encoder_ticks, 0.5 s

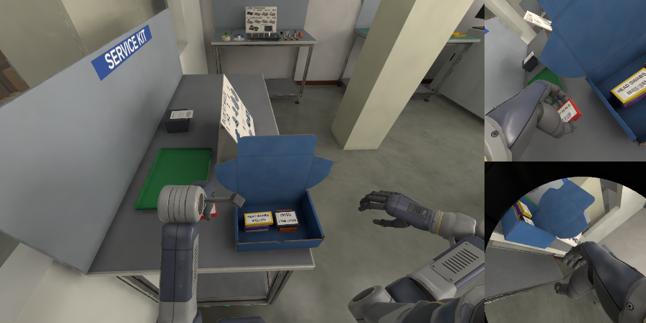R joints 52 26 15 83 65 -115 -88, 401 -414 938, 41 27 -87, 57 67 48, 44, tips 15 18 125, 21 76 126, 4 77 126, -13 77 122, -27 79 109. L joints -66 23 47 120 -26 -96 3, 430 80 967, 1 0 -100, -100 1 -1, 40, tips 16 -18 124, 21 -74 125, 4 -72 125, -12 -69 122, -28 -69 109. Torso joints 611. Base. Camera 114 -6 1475, 71 -3 -71, -5 -100 0
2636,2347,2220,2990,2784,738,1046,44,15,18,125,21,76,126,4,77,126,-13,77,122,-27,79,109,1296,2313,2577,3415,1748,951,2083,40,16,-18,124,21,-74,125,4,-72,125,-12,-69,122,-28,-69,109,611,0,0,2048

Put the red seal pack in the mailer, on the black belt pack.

2636,2346,2220,2990,2784,738,1045,44,15,18,125,21,76,126,4,76,126,-13,76,122,-27,79,109,1198,2417,2481,3250,1592,970,2265,25,15,-36,120,20,-64,124,4,-68,124,-12,-65,121,-27,-70,109,612,0,0,2048
